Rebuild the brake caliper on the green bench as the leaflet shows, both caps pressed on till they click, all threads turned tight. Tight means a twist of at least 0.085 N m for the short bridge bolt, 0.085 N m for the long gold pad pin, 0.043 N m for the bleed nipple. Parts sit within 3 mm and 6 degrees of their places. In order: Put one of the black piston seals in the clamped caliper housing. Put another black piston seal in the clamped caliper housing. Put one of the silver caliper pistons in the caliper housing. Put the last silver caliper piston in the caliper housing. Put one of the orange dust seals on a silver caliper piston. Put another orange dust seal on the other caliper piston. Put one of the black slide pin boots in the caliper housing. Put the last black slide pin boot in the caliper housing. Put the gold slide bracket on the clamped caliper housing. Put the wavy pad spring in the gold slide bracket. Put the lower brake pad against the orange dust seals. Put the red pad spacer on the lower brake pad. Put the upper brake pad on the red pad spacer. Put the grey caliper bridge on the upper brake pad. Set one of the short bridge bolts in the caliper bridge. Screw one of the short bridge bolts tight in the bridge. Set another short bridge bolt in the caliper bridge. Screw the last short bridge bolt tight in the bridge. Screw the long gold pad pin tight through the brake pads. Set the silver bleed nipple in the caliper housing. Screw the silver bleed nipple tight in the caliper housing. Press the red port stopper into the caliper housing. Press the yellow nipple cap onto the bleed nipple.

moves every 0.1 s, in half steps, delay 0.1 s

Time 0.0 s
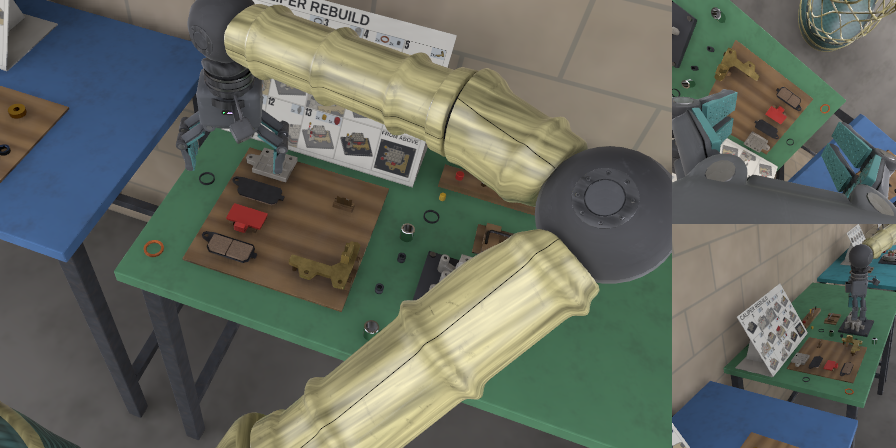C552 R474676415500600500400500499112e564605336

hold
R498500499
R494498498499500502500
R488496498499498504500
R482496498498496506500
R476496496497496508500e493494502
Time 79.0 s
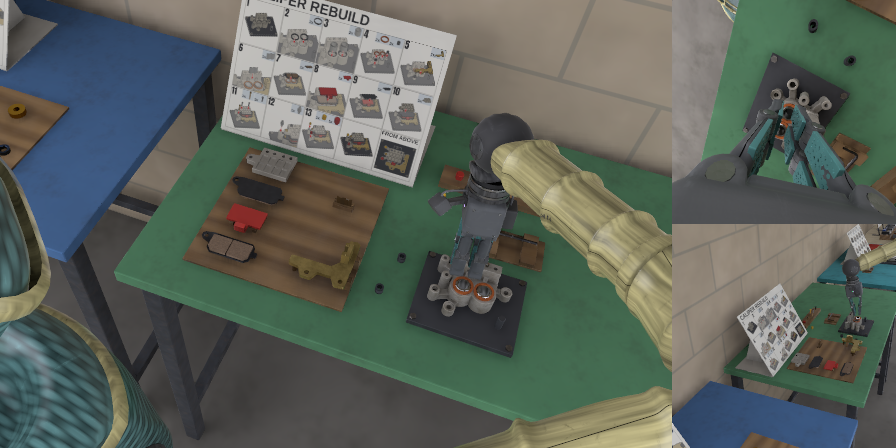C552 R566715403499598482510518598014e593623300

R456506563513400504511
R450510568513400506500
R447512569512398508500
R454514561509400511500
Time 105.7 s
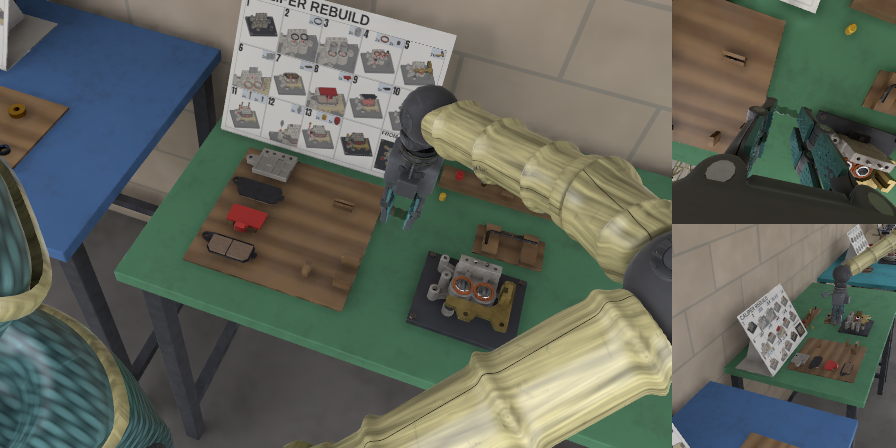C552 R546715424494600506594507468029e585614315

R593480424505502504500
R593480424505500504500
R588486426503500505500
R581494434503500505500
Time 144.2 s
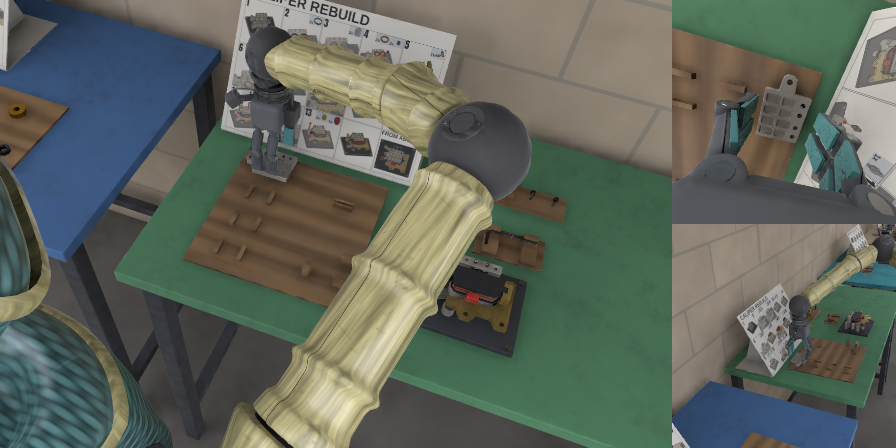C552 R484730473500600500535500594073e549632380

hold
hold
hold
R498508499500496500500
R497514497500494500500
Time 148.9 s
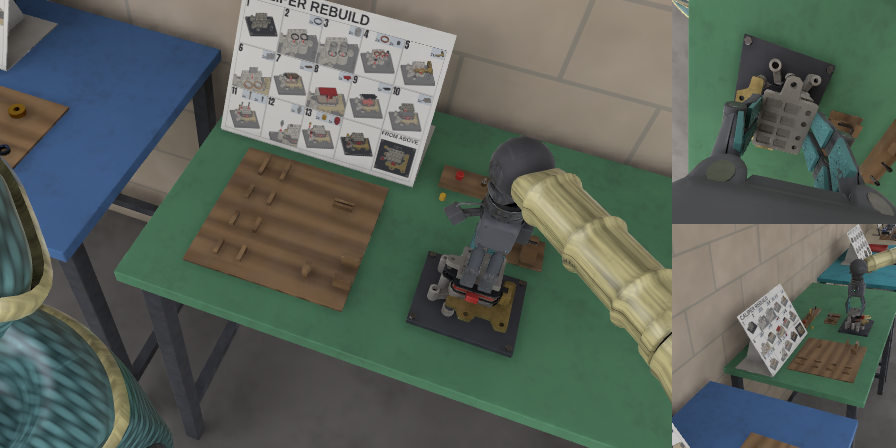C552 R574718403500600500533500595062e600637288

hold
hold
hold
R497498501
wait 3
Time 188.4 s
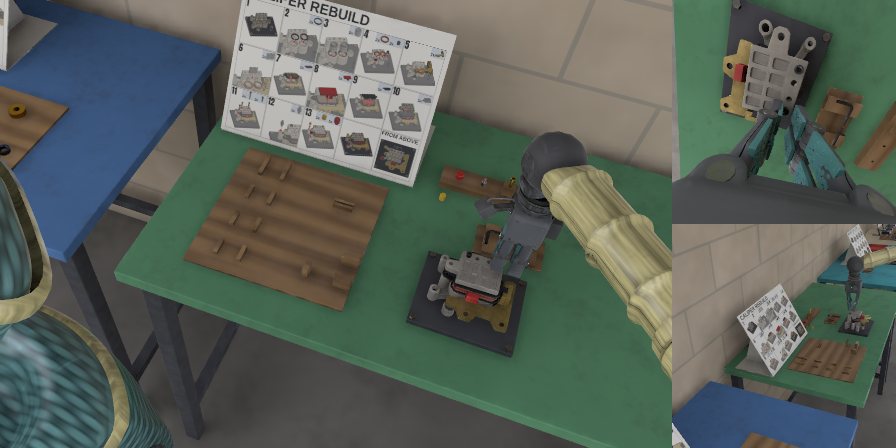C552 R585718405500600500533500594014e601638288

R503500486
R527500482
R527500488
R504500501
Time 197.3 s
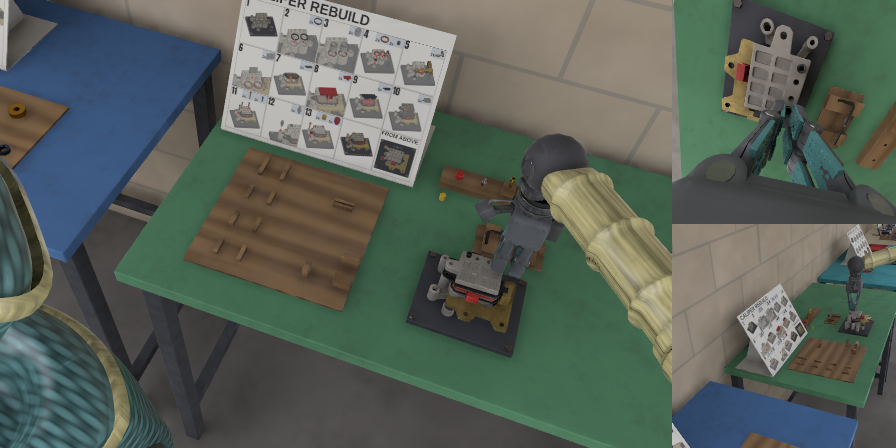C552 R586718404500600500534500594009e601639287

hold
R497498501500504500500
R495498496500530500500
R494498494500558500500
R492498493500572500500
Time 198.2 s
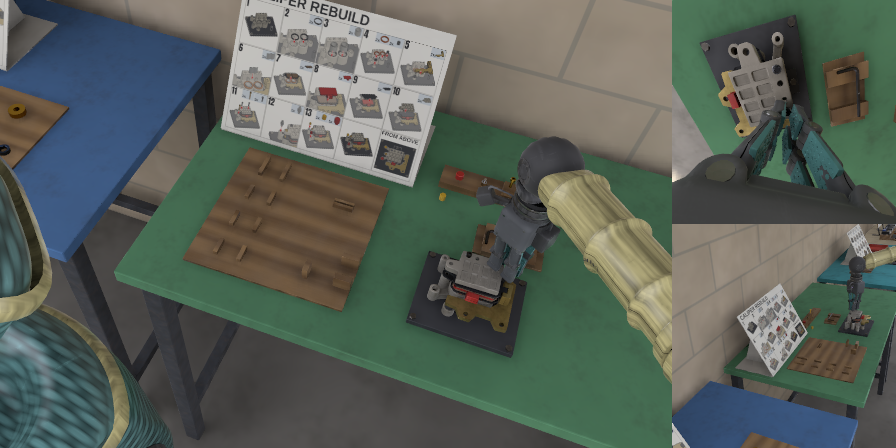C552 R584718403500600500577499563008e600636286

hold
R497498497500528500500
R493498496500554500500
R491498495500564500500
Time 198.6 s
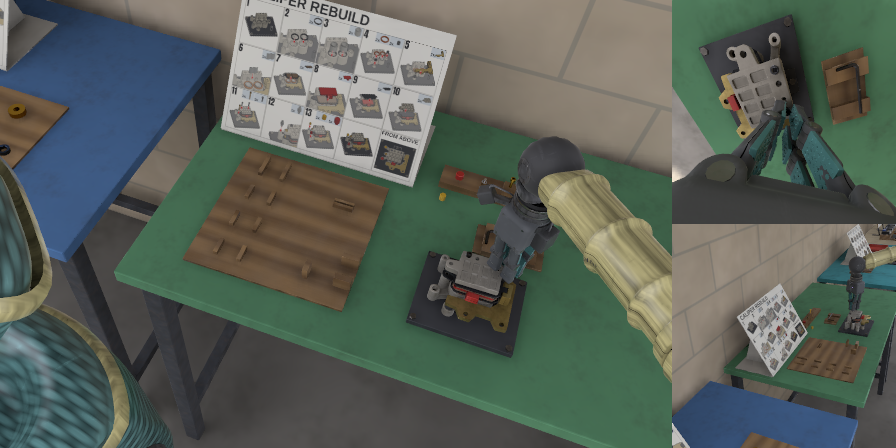C552 R584718403500600500586500551008e600635286

R491498497500566500500
R490498499500566500500
R492498499500560500500
R494498500500536500500
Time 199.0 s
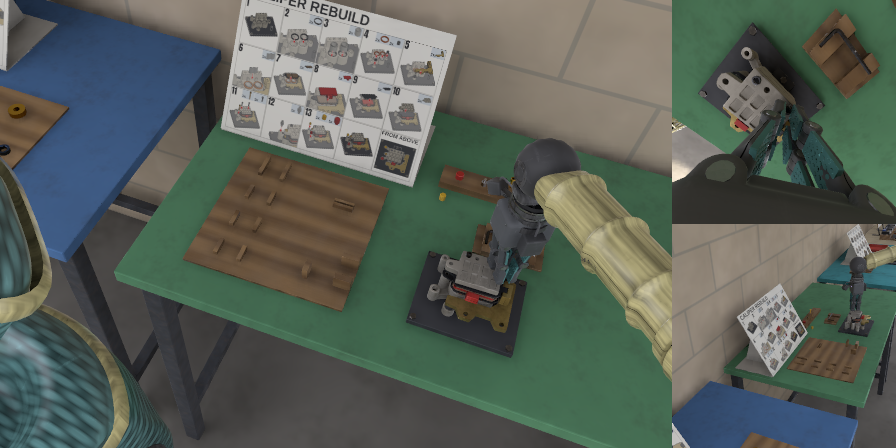C552 R582718402500600500600500505008e599632286

R497498501500514500500
hold
hold
R496498501500522500500
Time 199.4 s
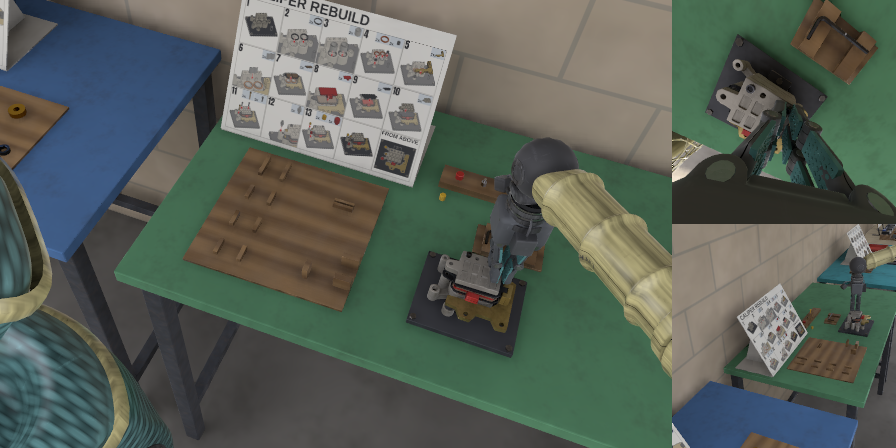C552 R582718402500600500600500493008e599632286

R493498502500546500500
R491498501500554500500e497494501
R493498502500552500500
R495498503502532501500
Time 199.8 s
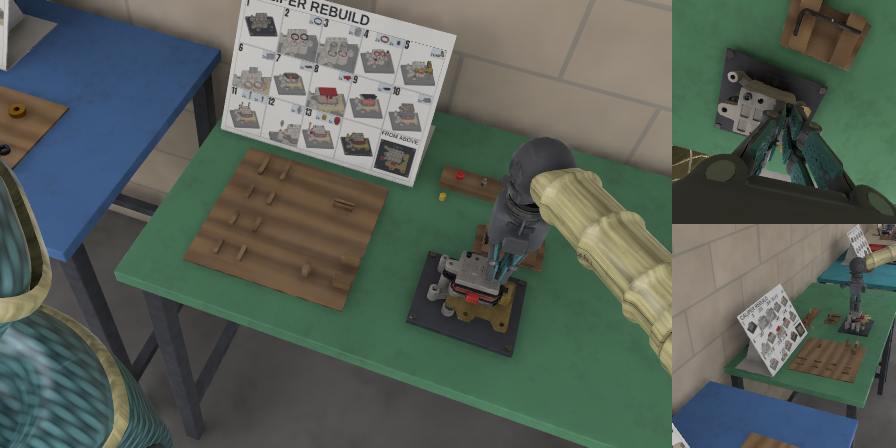C552 R581718402500600500595500467008e598630287

R497498501500512500500
hold
hold
R497498501501514498500
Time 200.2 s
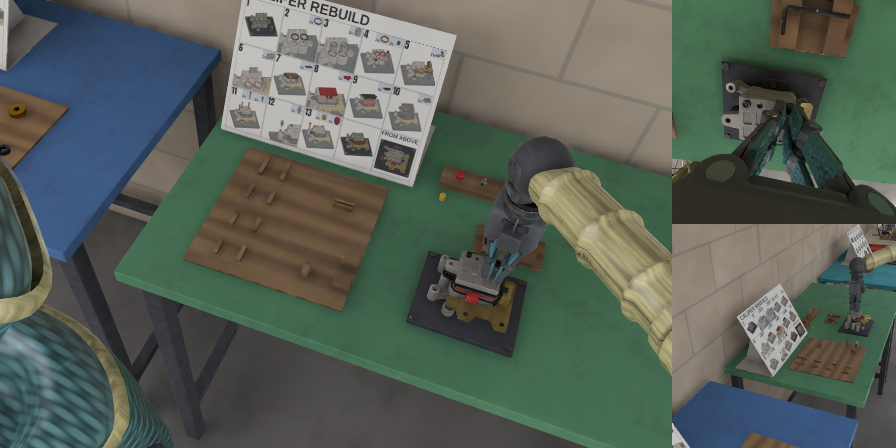C552 R581718402500600500589500454008e598630287

R495498503501526498500
R497498501500520500500
hold
R498498499
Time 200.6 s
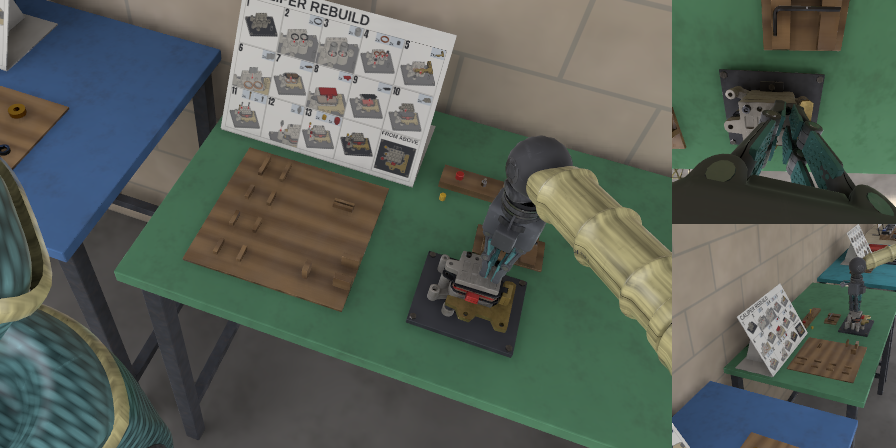C552 R580718403500600500582500443008e597629288

hold
R498498499500504500500
R496498501500520500500
R495498503501536498500
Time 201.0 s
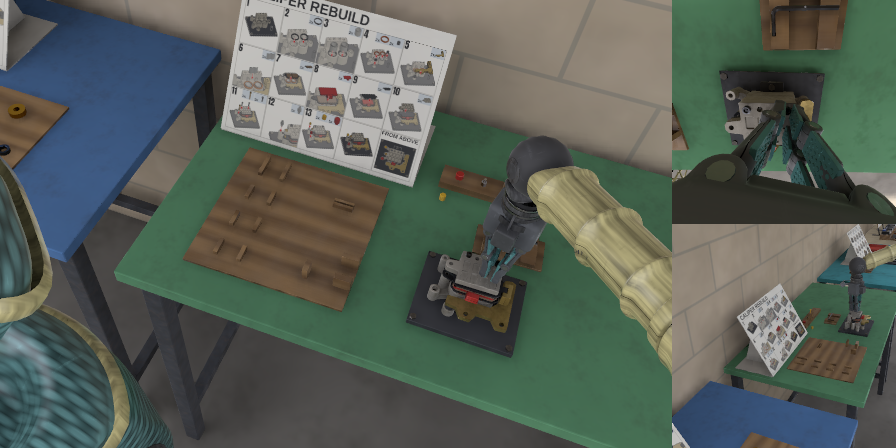C552 R580718403500600500581500441009e597629288

R494498504501544498500
R494498504500544500500
R497498503502528501500
hold
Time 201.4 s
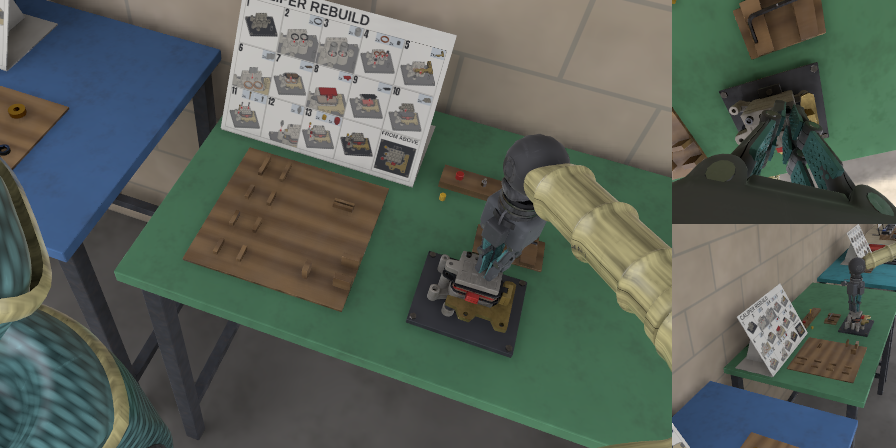C552 R579718403500600500559500419008e596626289

hold
R500498500500500500510
R500498500500500500504
hold
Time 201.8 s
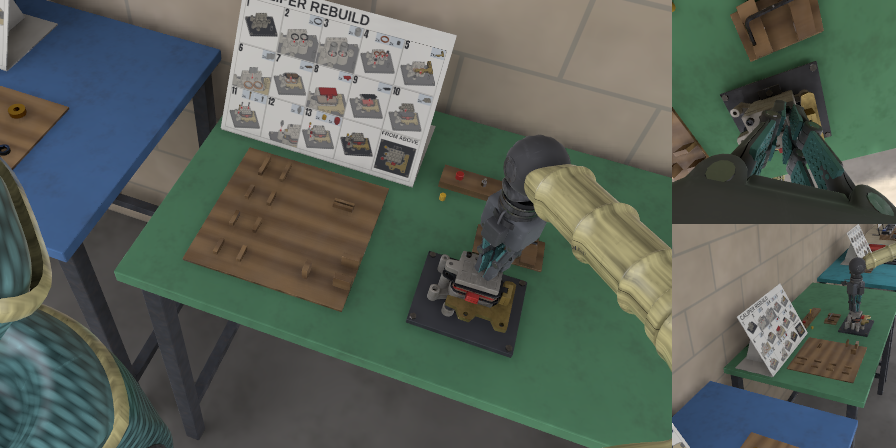C552 R579718403500600500558500418013e596626289

hold
R498498499500492500500
R501498496498458499500
R506500494498424499500
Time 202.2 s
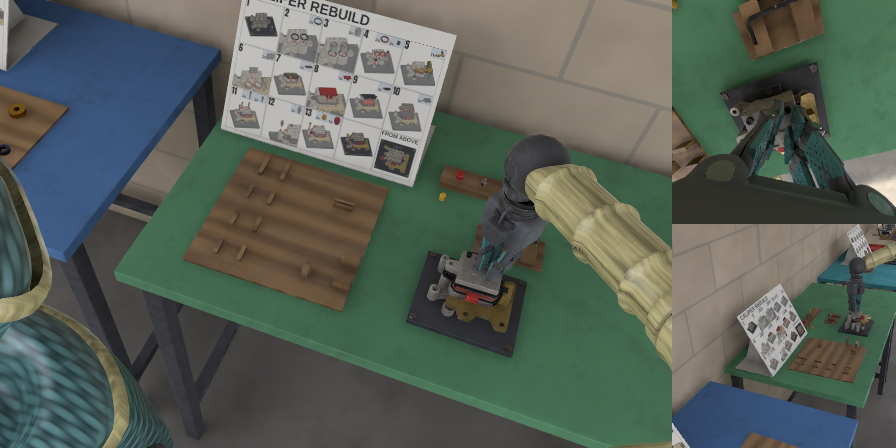C552 R579717403500600500568500427012e596627289

R508502494500408500500
R510500495500404500500
R512500496500402500500
R511500499500404500500
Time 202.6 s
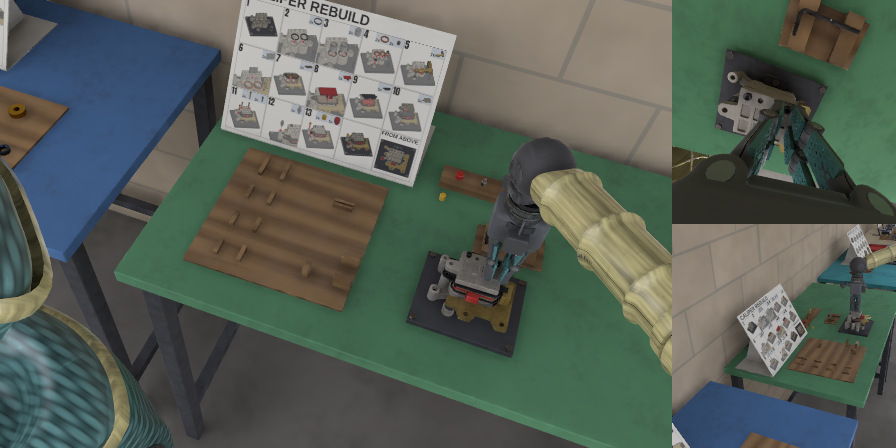C552 R582717402500600500599500489012e599632286

R510500501500404500500e509526497
R511500504497404501500e509522499
R511498506500402500500e508520503
R508498509500402500500e505514504
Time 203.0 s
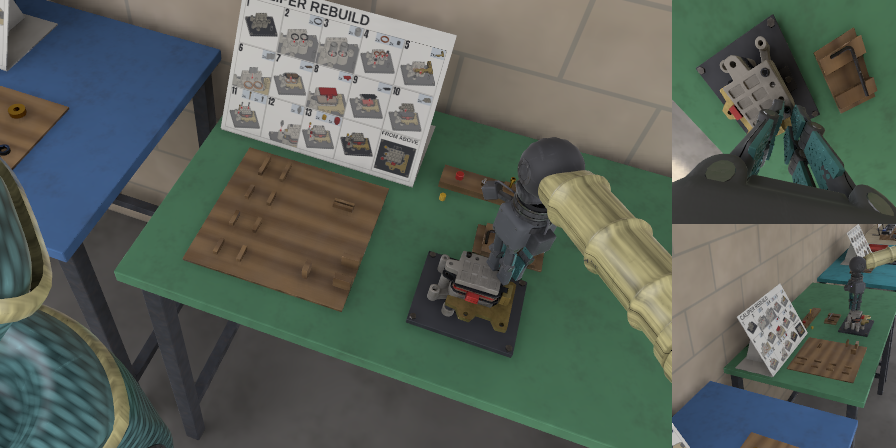C552 R585718403500600500582500558012e600636286

R506500508500404500500e504514508
R505500510500412500500e504514508
R502500507500444500500
R499498502500480500500
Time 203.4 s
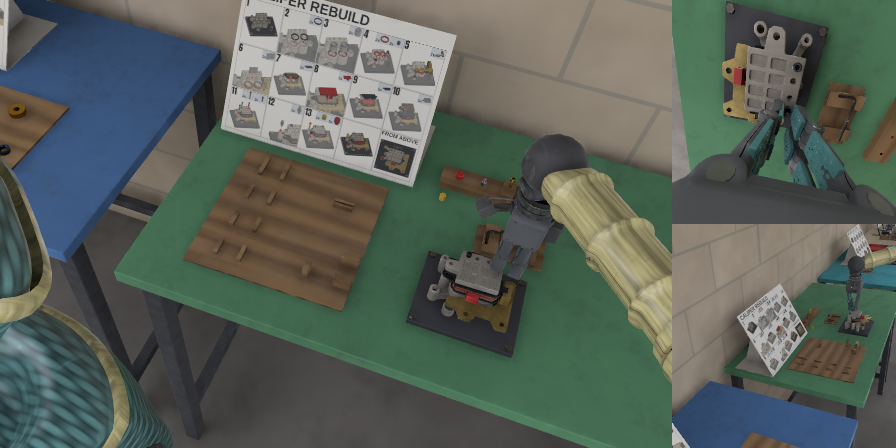C552 R586718404500600500535500594012e601639287

hold
hold
R508500503
R513500506
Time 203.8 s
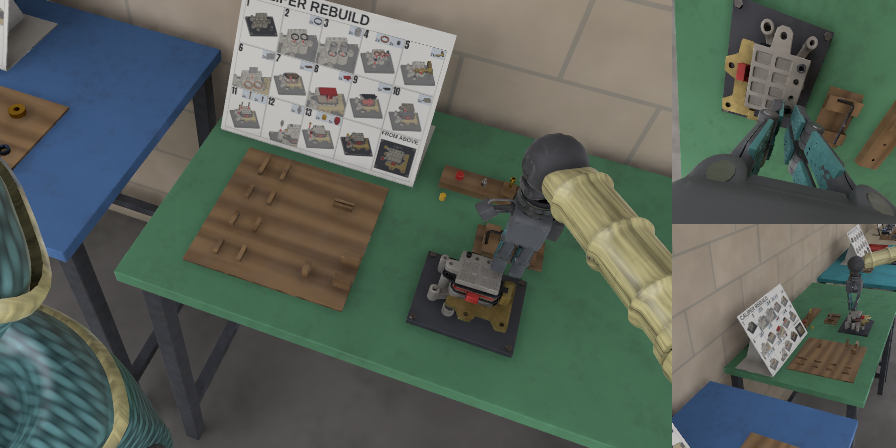C552 R586717405500600500533500594013e601639287

R492500510
R472500514
R473498506
R489498490
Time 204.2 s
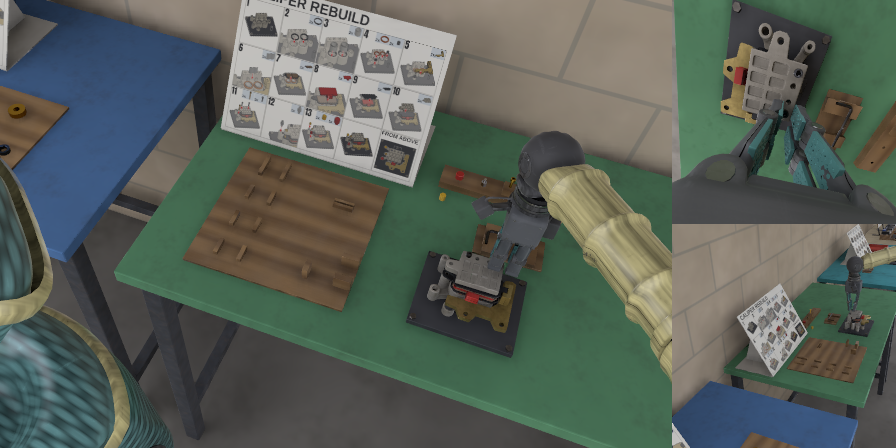C552 R583717406500600500533500594012e601638289

R515498482
R534500482500500500500
R526500492
R498500506
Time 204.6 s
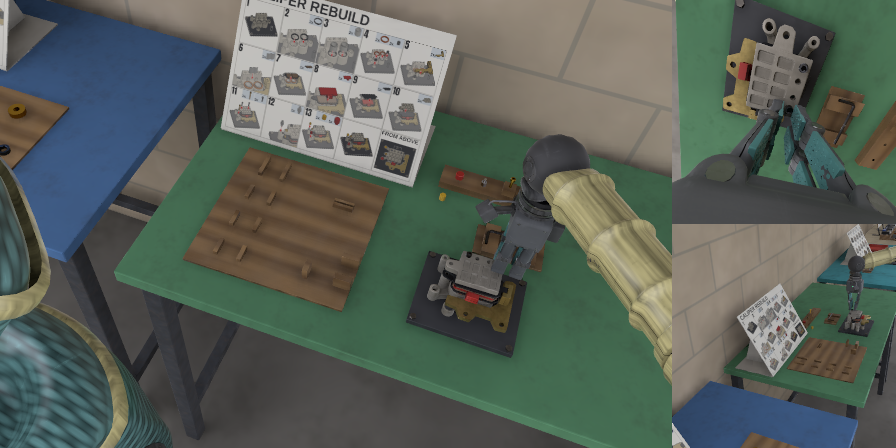C552 R587717403500600501533499594013e601639285

R486498510
R489498507
hold
hold
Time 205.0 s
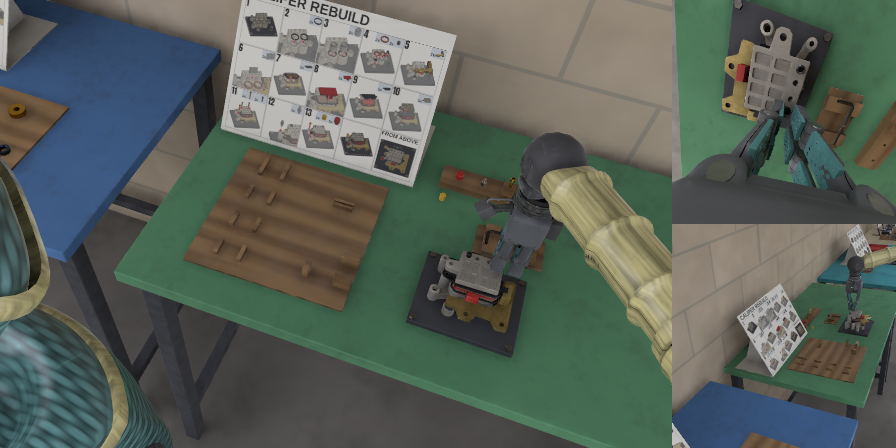C552 R586717404500600500533500594012e601638287

hold
hold
R497498501500500500487
hold
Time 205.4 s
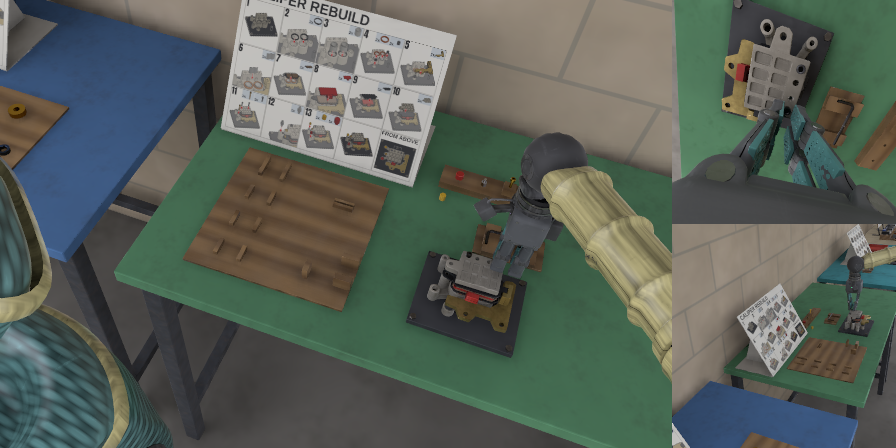C552 R586717405500600500533500594010e601638287

hold
hold
R499500497500516500500
R497500495501546498500
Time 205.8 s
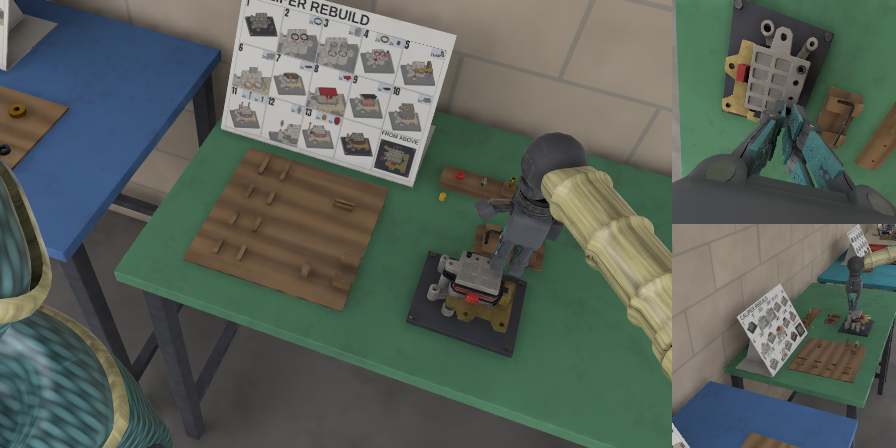C552 R586717404500600500534500594008e601638287

R494500492501568498500
R492500493500574500500
R493498496500556500500
R497500497500528500500
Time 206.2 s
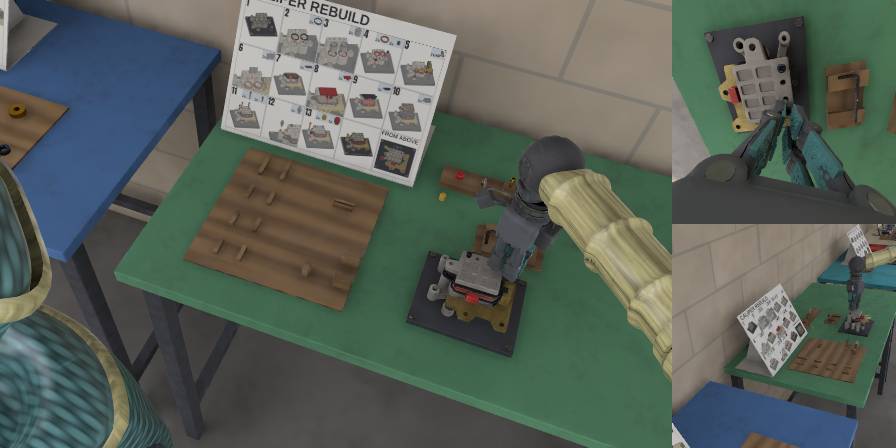C552 R584717403500600500576500565008e600636286

hold
hold
R498498499500500500510
R498498499500500500509
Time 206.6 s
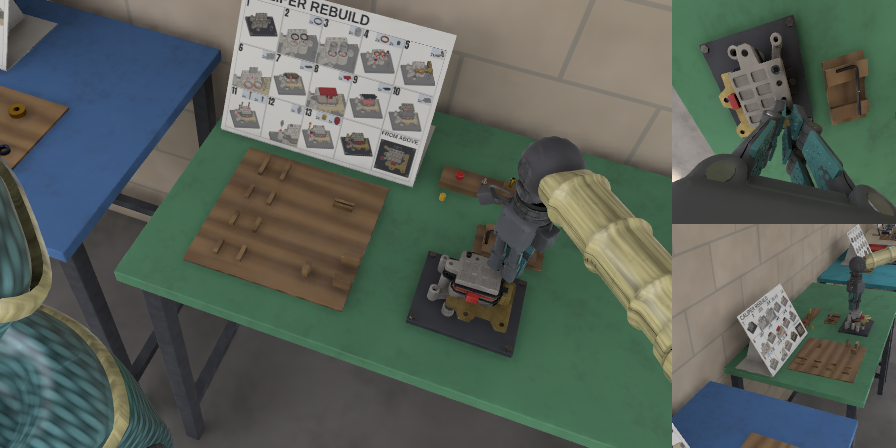C552 R584717403500600501578499562008e600636286

hold
hold
R500498500
R500486500
R501474504
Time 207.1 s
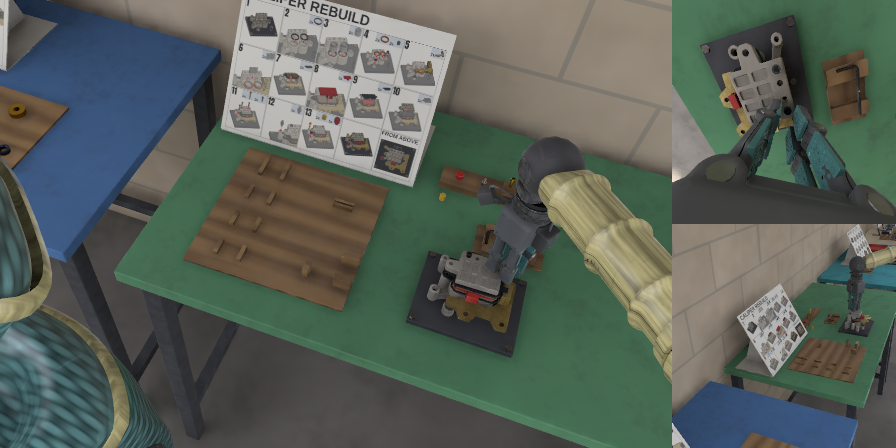C552 R584717403500600500578500562017e600636286

R509472530
R521480562
R532498587498498499500
R537510597e489502595
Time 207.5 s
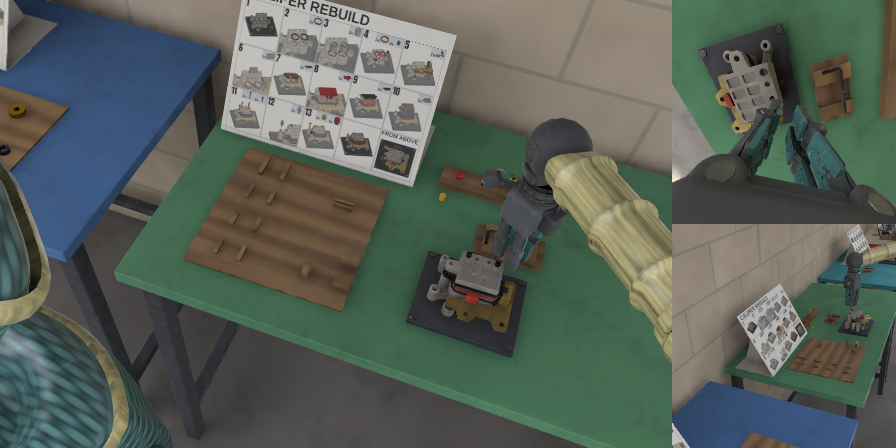C552 R587712409500600500578500562017e599633291

R538516601500498500500
R540518602
R539518604503498499500
R540518602
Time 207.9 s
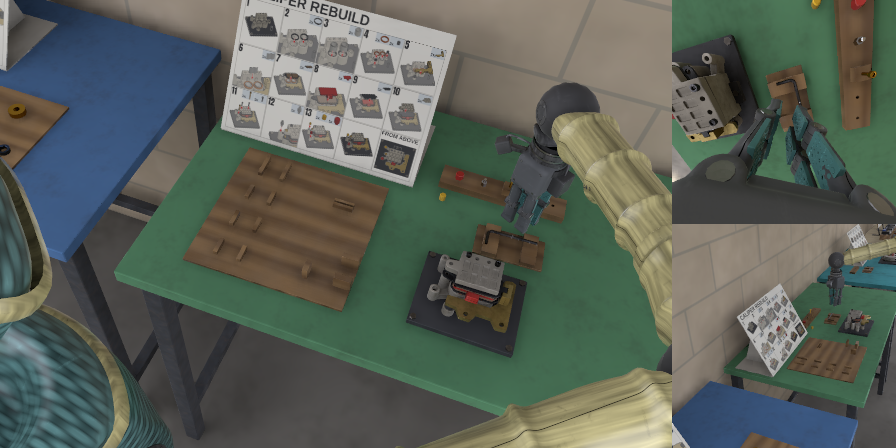C552 R597716433499600499577501564017e594635319

R536516594503498499500
R533516585
R525512563
R516506541501498496500
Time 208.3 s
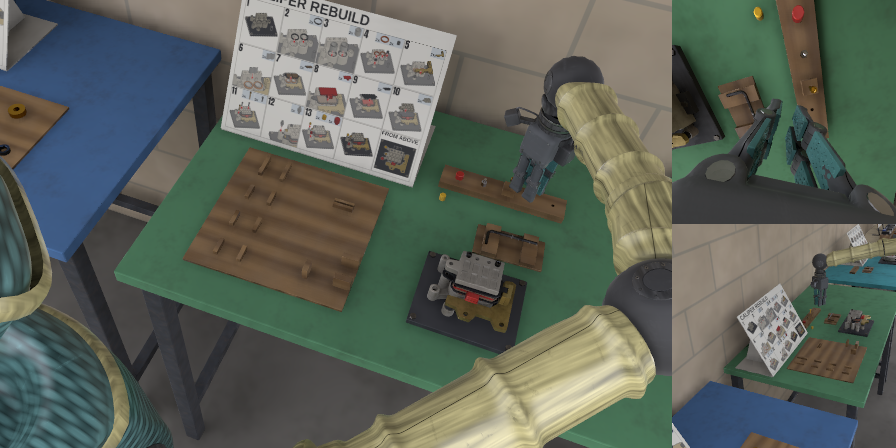C552 R604719453499600499576501565017e589640337

R508500520
hold
hold
hold
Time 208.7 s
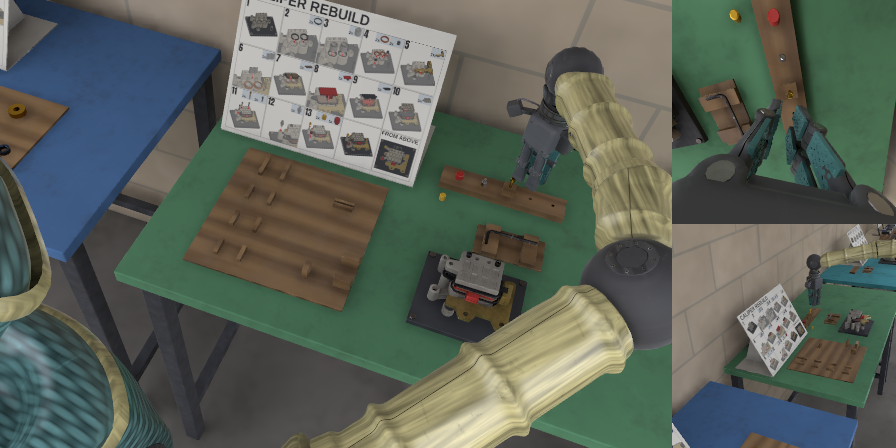C552 R606720457500600500576500565017e588641340

R490512511
R480524521
R484526518
R494518504
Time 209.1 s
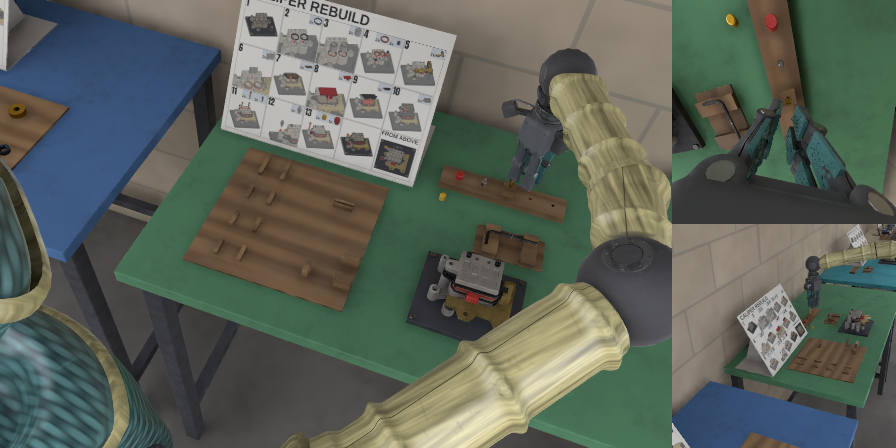C552 R603723460500600500576500565017e587643343

R501516498
R501516498
hold
hold
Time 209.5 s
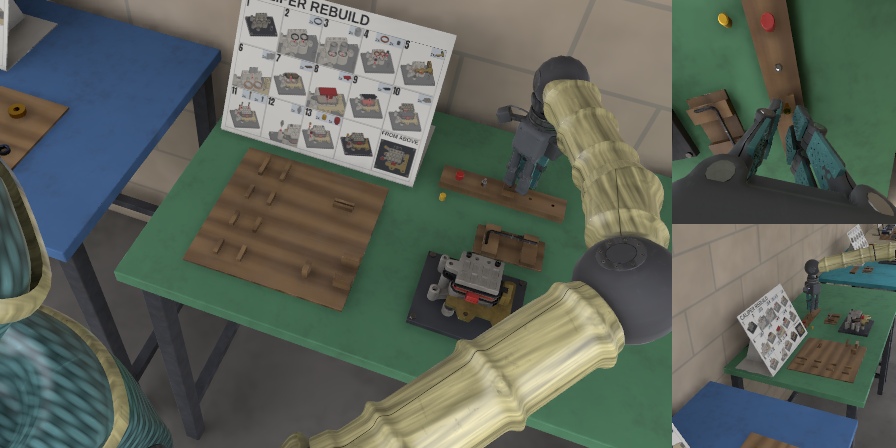C552 R603727459500600500576500565017e587644343

R498498499502500501483
hold
hold
hold
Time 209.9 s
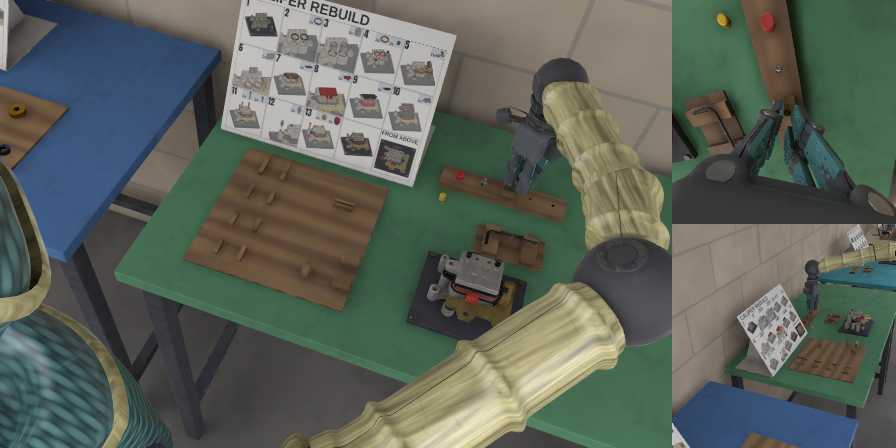C552 R603727460500600500576500565008e587644343

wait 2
R498488499
R498474499
R498458499
R495448496
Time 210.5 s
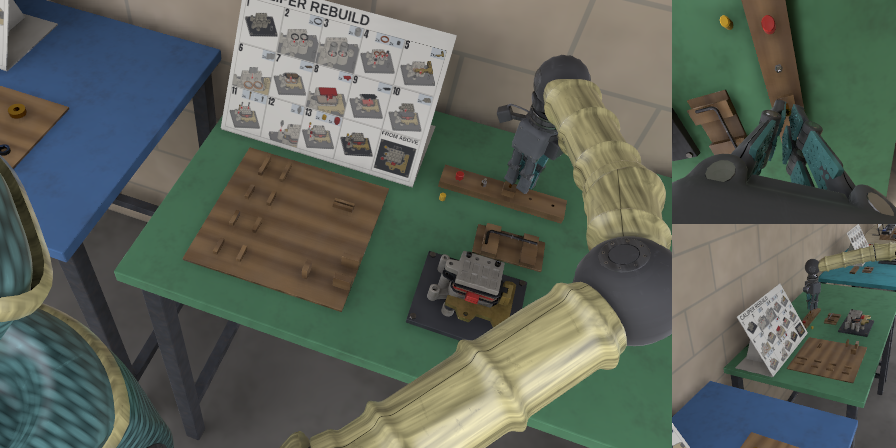C552 R603725459500600501576500565008e587643342

R480440472498496499500
R460438442498494499500
R442450415500490500500
R431466399499486502500
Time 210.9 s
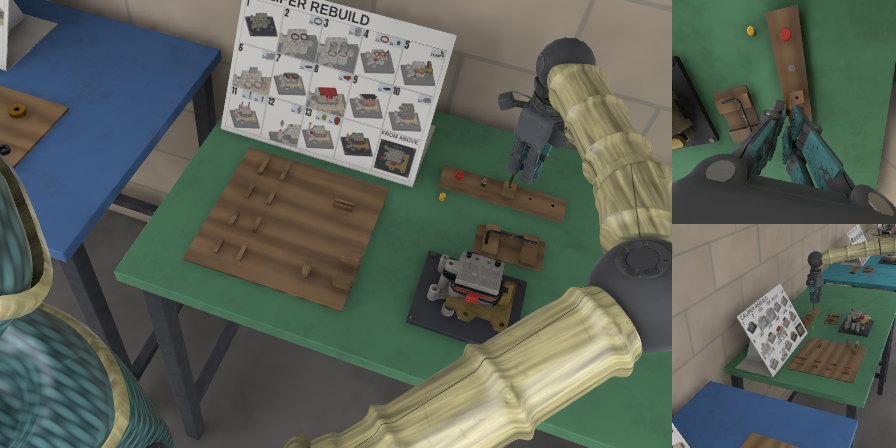C552 R598711451501600501574499568008e590634329

R428476394497484503500
R426478395497484503500
R424478394497486503500
R424478392497486501500
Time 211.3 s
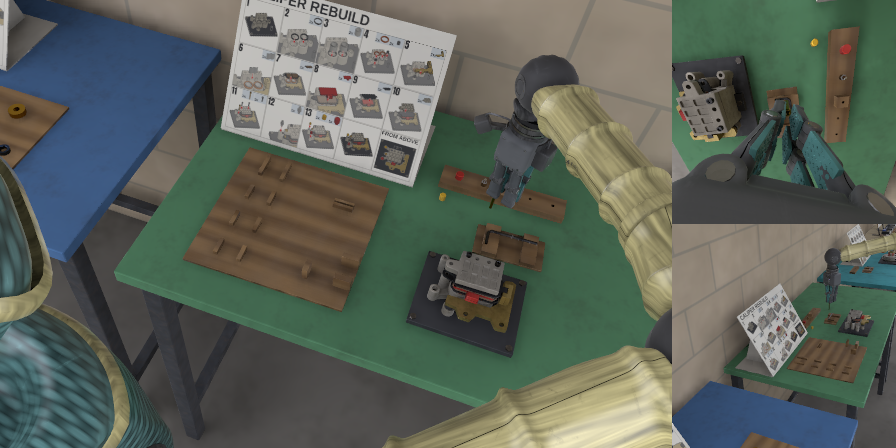C552 R582706429501600501565499576008e595629307

R427482396497484501500
R434490406497486503500
R453506432497492503500
R472518459497496501500
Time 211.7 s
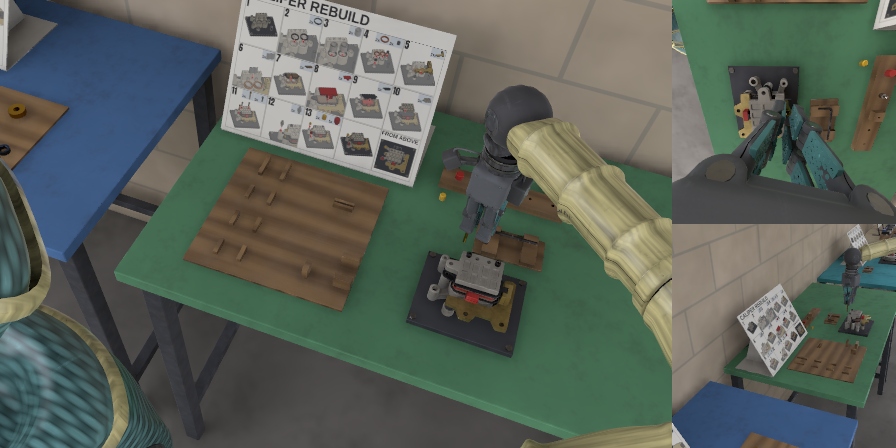C552 R568703407501600501557499582008e597629291

R487516483
hold
hold
hold
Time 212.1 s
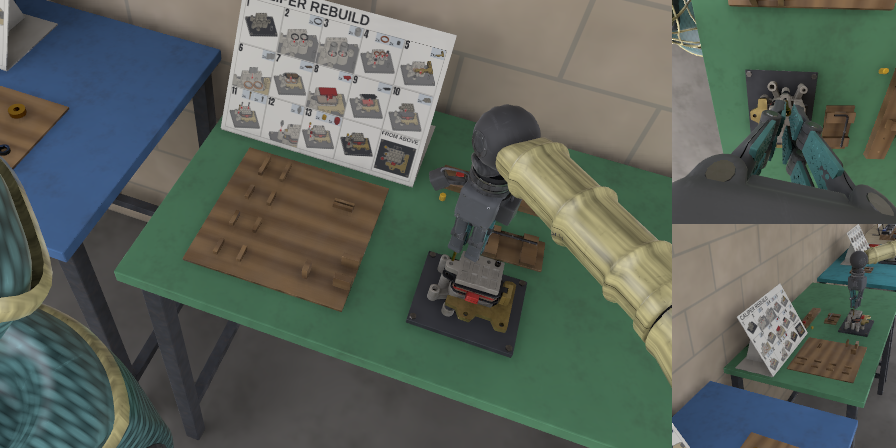C552 R566706404500600500557500582008e598630290

R498500499
R498504499
R497508497
R499508497
R498506499
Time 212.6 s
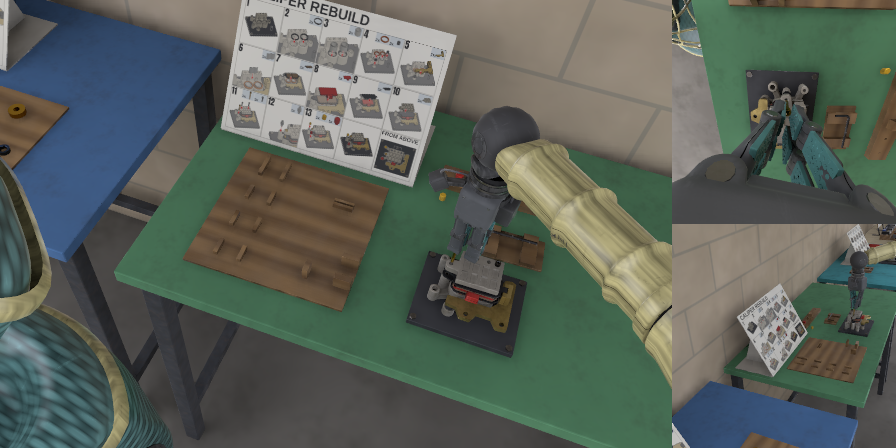C552 R565707403500600500557500582008e598631289

R497504501
R497506501
R498508499
R498508499
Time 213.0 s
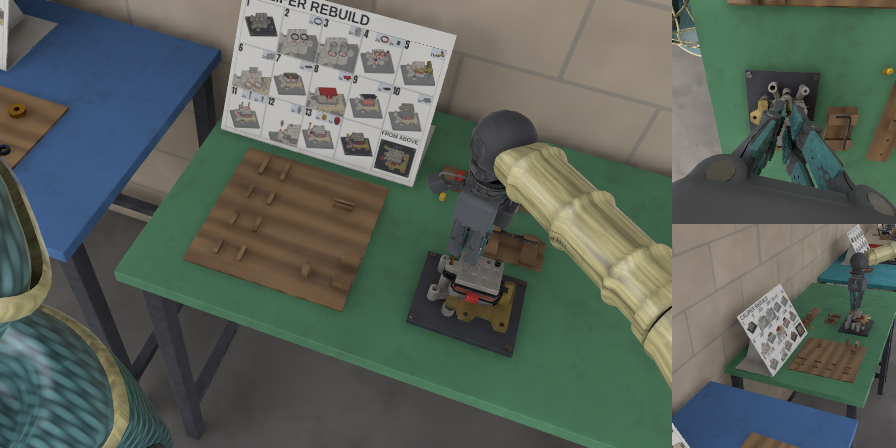C552 R565708403500600500557500582008e598631290

R500508500
R499510502
R497510501
R498510499
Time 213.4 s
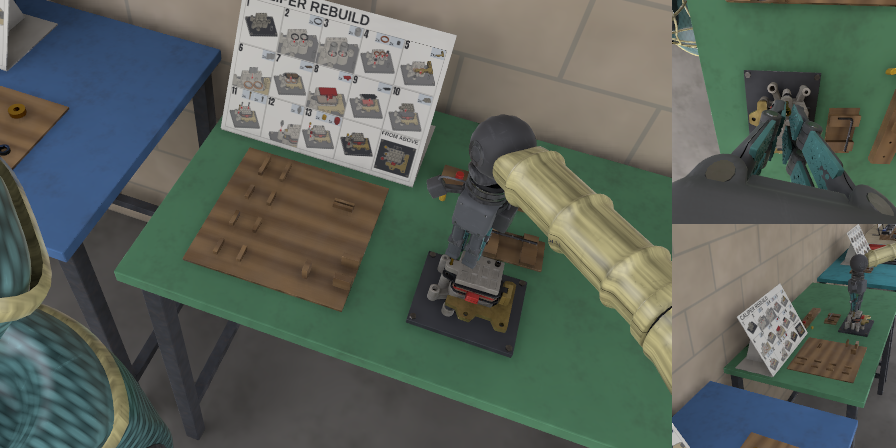C552 R565710404500600500557500582008e598632290

R498510499
R499510502
R499508502
R497508501
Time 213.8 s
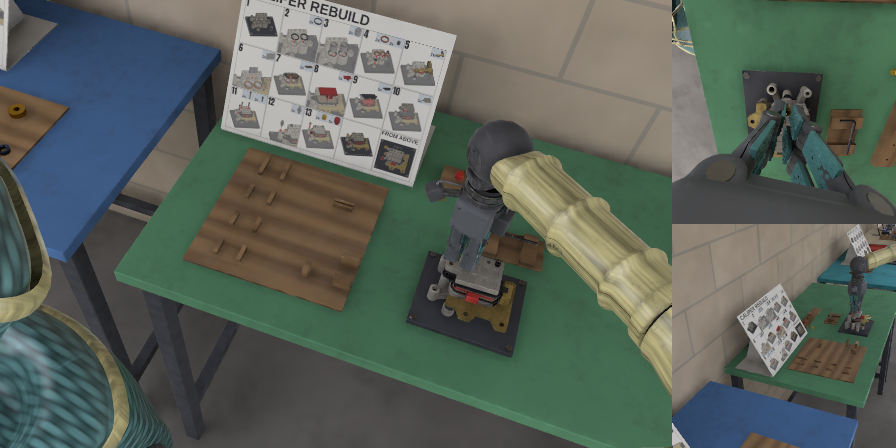C552 R565713404500600500557500582008e599632291

R498510499
R498510499
R500508500
R500508500
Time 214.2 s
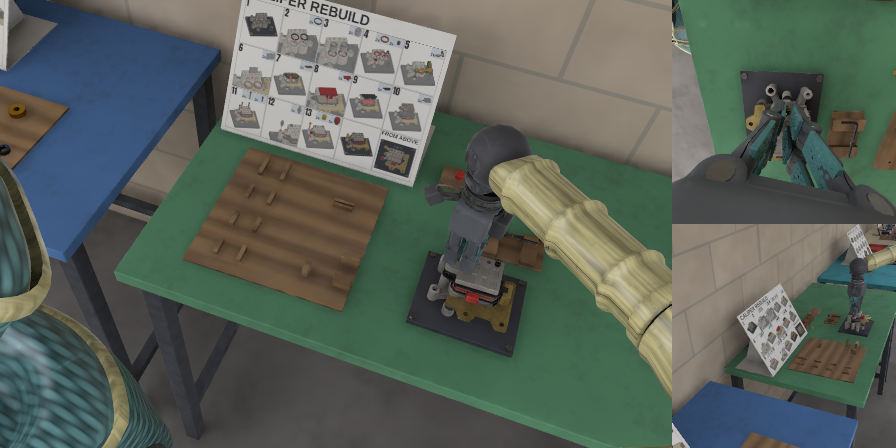C552 R565715404500600500557500582008e599633291

R497508501
R498508499
R498508499
R498510499
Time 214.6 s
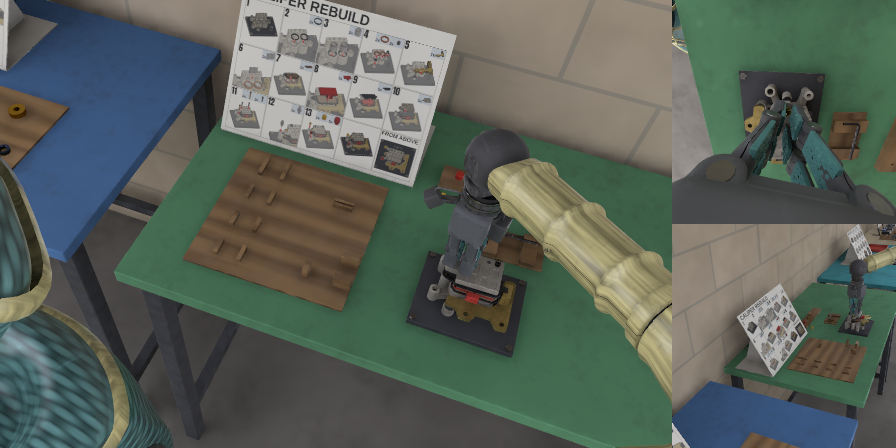C552 R565716404500600500557500582008e599633291

R498510499500500500500
R497496501
hold
hold
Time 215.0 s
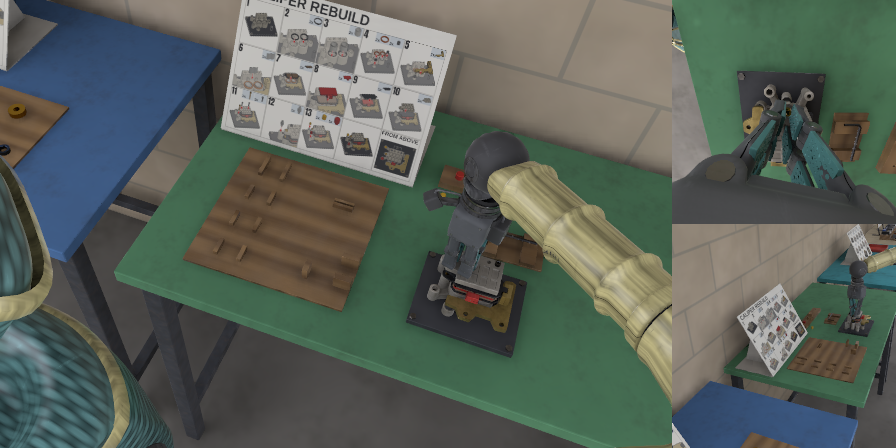C552 R565717404500600500557500582008e599634291

hold
hold
hold
R497502501
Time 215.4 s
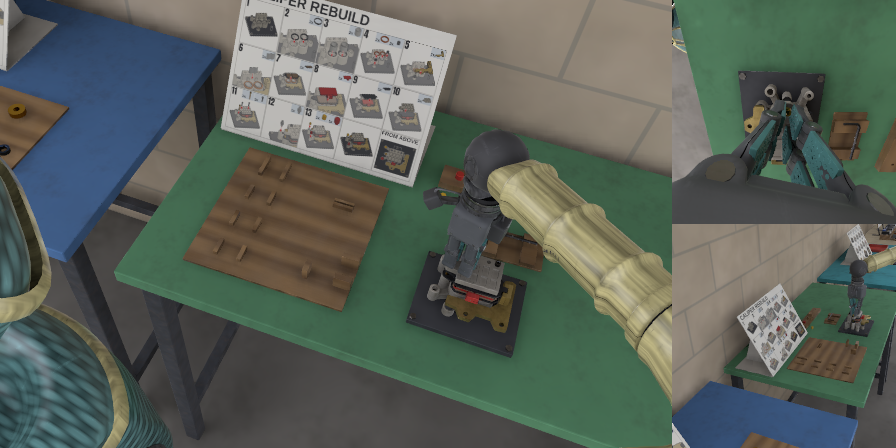C552 R565716404500600500557500582008e599633291

R497506501
R497508501
hold
hold
